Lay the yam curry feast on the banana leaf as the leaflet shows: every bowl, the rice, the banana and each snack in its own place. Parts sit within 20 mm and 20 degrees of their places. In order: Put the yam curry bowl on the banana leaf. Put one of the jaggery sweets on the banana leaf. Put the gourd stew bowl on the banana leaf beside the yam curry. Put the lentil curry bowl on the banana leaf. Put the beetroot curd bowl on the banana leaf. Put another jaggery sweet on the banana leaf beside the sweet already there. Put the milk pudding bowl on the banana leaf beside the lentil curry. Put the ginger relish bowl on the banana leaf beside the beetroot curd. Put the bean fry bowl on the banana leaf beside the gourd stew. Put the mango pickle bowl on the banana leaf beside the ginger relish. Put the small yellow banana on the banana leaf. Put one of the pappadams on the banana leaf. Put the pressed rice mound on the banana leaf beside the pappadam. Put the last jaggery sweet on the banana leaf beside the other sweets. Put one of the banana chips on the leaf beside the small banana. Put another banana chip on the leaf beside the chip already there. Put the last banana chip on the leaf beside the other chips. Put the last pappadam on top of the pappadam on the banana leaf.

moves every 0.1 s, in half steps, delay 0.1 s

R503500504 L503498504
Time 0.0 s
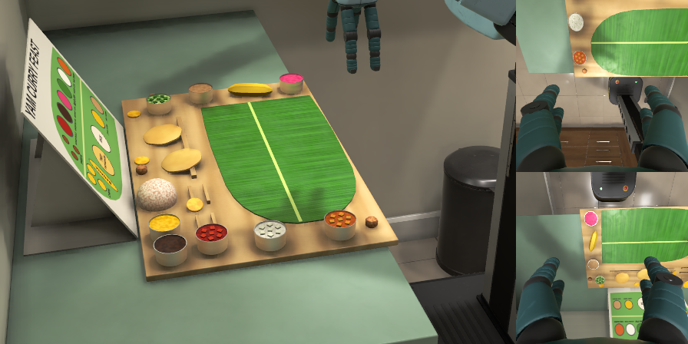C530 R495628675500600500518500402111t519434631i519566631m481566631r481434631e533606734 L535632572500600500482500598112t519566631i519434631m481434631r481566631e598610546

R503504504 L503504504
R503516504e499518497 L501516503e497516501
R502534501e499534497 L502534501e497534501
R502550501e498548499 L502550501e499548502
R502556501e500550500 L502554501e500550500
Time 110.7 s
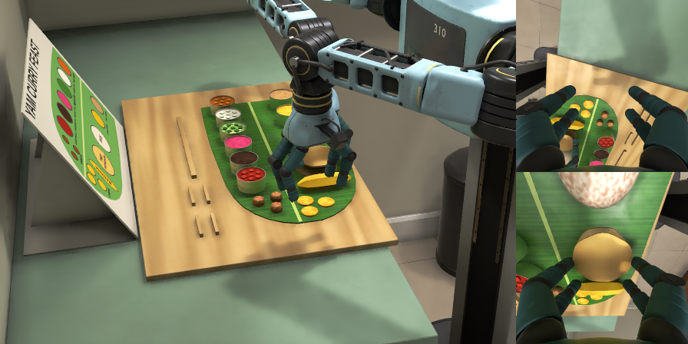C530 R523698598505597477598500519075t519456631i519547631m481539632r481460632e497636683 L517677543499600500410499456070t518543629i519457629m481457629r481543629e580624499

R502510501t500501500i500498500
R502506501t500499500i500501500m500501500r500499500
R502502501t500497500i500503500m500504500r500496500
R502496501t500495500i500505500m500506500r500494500
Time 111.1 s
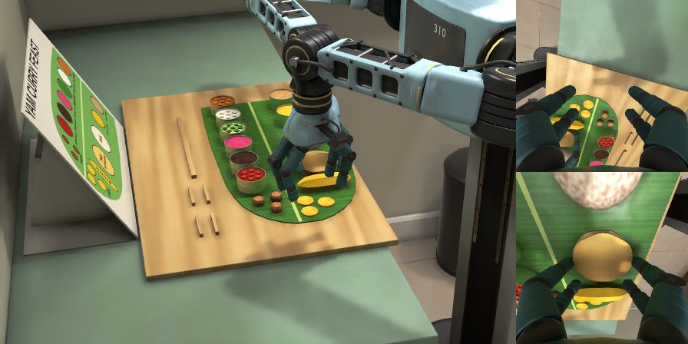C530 R523700598505597476598500519077t519455631i519548631m481539632r481460632e497637683 L517677543499600500410499456070t518543629i519457629m481457629r481543629e580624499

R502482501t500492500i500508500m500512500r500489500e501486503
R501464503t500495500i500504500e503476508
R498438513i500501500
R493422528t500506500i500494500m500497499r500503499
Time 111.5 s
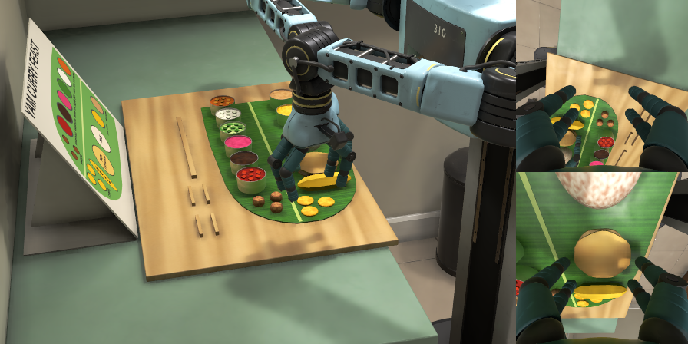C530 R523696598505597476598500519090t519448631i519554631m481550632r481451632e498634684 L517677543500600500410499456070t518543629i519457629m481457629r481543629e580624499

R477432564502500501500t500509500i500489500m500497499r500503499
R461454606504500500500t500504500i500495500
R451474634508500502500t500504500i500495500m500496500r500504500
R448482646511498501500t500501500m500497500r500503500e575516636
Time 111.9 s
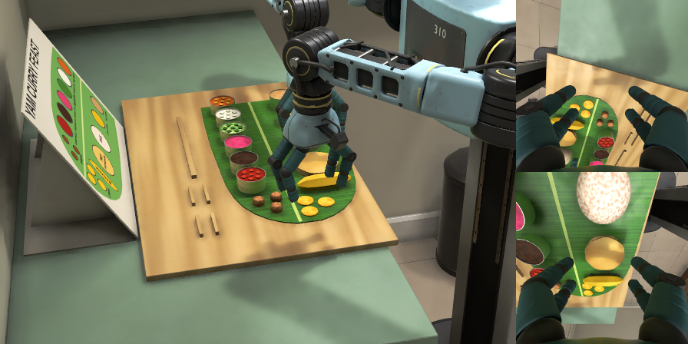C530 R518685610504597477598500519076t519454631i519546631m481547631r481453631e504633701 L517677543499600500410499456070t518543629i519457629m481457629r481543629e580624499

R447486648513498502500t500503499i500495500m500494500r500506500
R446486645514500503500t500501500i500497500m500497500r500503500
R446486645514500503500t500503500i500494500m500494500r500506500
R446486645514500503500t500501500i500499500m500500501r500499500
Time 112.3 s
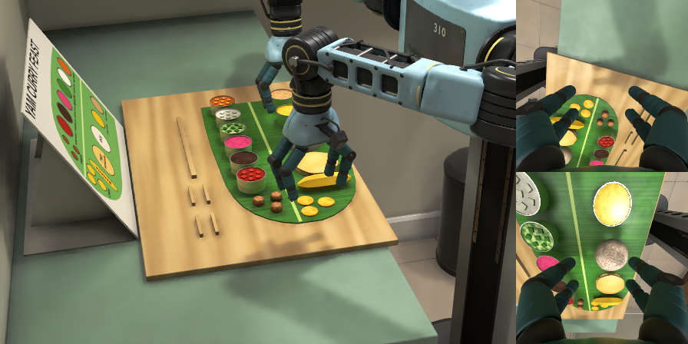C530 R509683635503598482598501520070t519457631i519543631m481543631r481458631e520637722 L517677543499600500410499456070t518543629i519457629m481457629r481543629e580624499

R447486648514500503500i500501500m500501500r500499500
R447486648514500503500i500502500m500502500
R448486646515500501500t500499500
R448486644515500501500
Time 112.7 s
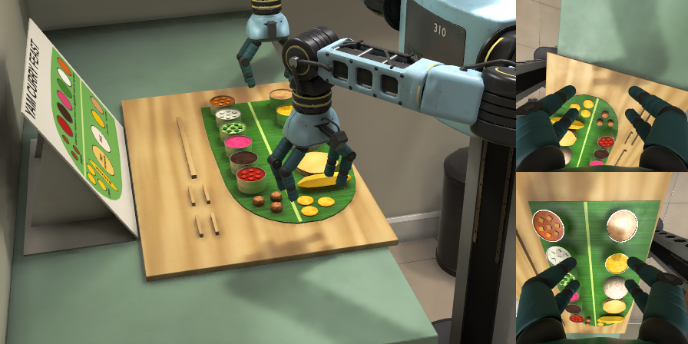C530 R499680660502599489598501520068t519458631i519542631m481543631r481458631e537641732 L517677543499600500410499456070t518543629i519457629m481457629r481543629e579624499

R451488634514500503500e552516517
R457488622514502503500e541516512
R465490597514502503500e521512506
R476492571 L503498499
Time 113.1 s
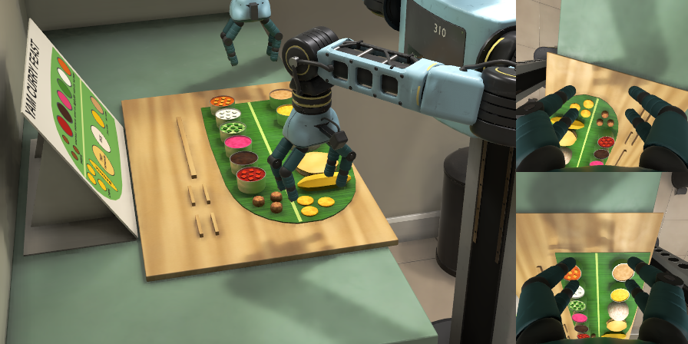C530 R490678683501600495598500520069t519457631i519543631m481543631r481457631e545644735 L517677543499600500410499456070t518543629i519457629m481457629r481543629e579624499

R487496540508500502500
hold
hold
R502498501
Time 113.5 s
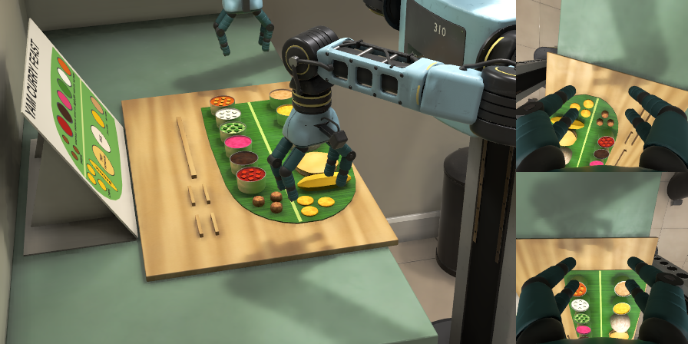C530 R488678690500600499598500519069t519457631i519543631m481543631r481457631e546644735 L517677543500600500410499456070t518543629i519457629m481457629r481543629e579624499

hold
hold
hold
hold
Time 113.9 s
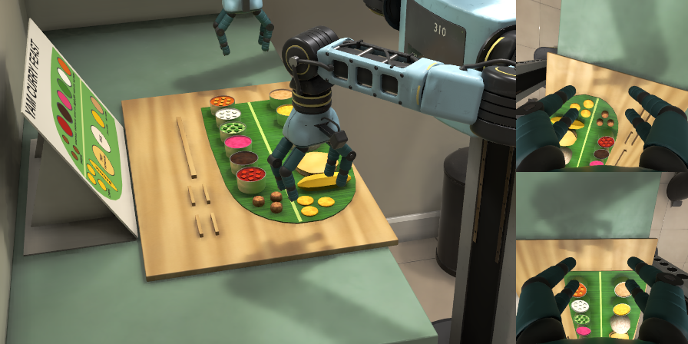C530 R488677690500600499598500519069t519457631i519543631m481543631r481457631e546644735 L517677543500600500410499456070t518543629i519457629m481457629r481543629e579624499

hold
hold
hold
hold
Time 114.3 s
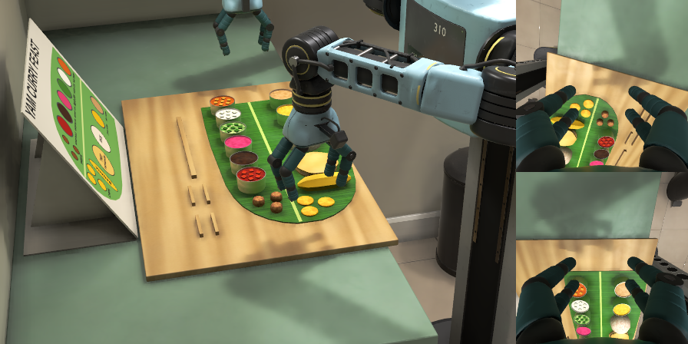C530 R488678690500600499598500519069t519457631i519543631m481543631r481457631e546644735 L517677543500600500410499456070t518543629i519457629m481457629r481543629e579624499

done
